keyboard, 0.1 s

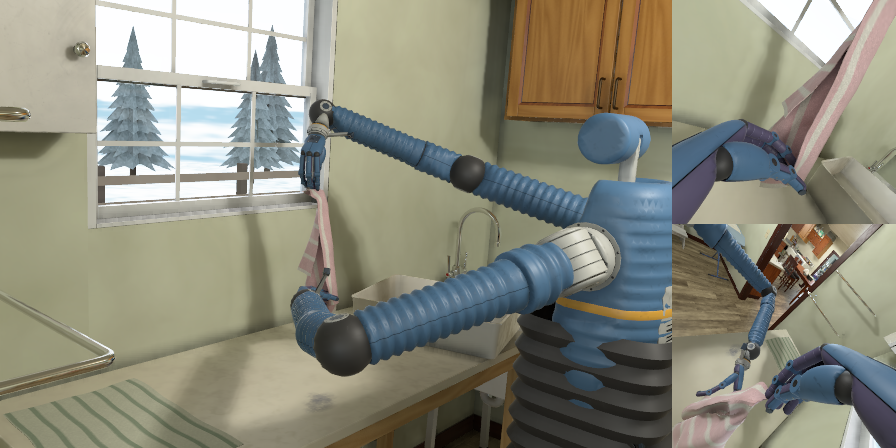R -52 197 1904, 0 100 0, -26 0 -97, 0, tips 14 33 144, 24 43 142, 6 40 142, -11 42 138. L 9 522 1860, 63 24 74, 76 0 -65, 17, tips 15 -25 145, 23 -56 142, 6 -58 142, -11 -57 137. Camera 703, 1 16 99, 100 -5 0

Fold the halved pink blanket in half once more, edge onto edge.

L> x10 thumb 0 -2 0 index 0 1 0 middle 0 1 0 ring 0 1 0
